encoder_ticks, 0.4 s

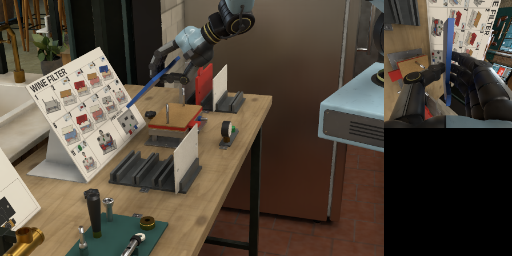R joints -48 39 -54 135 138 50 -133, 710 85 245, 74 24 -63, 60 20 78, 4, tips 0 -16 175, 30 10 178, 0 10 178, -30 10 178. Torso joints 630. Camera -209 1205 684, 54 -74 -39, -81 -58 -2
1499,2492,1435,3588,3616,2613,530,4,0,-16,175,30,10,178,0,10,178,-30,10,178,630

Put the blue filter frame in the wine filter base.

1641,2664,1503,3627,3821,2999,394,0,0,13,160,30,-7,170,0,-4,171,-30,-7,170,630
